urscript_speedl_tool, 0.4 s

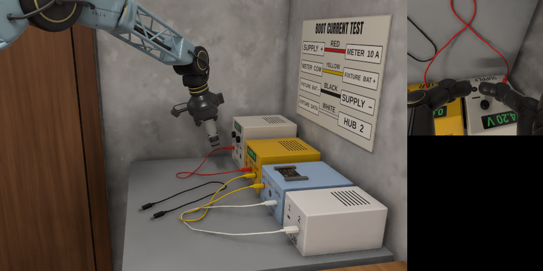R 32 344 1108, 25 94 24, -16 -21 97, 9, tips 0 -17 157, 30 123 159, 0 15 160, -30 125 157. Camera 1261, 0 28 96, 100 0 0

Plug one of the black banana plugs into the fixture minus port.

speedl(in_tool([0.055, -0.033, -0.008, 0.16, 0.06, 0.51]), a=5)
rq_move(228)
set_thumb([0.000, -0.010, 0.000])
set_index([0.000, 0.000, 0.000])
set_middle([0.000, 0.007, 0.000])
set_ring([0.000, 0.000, 0.000])
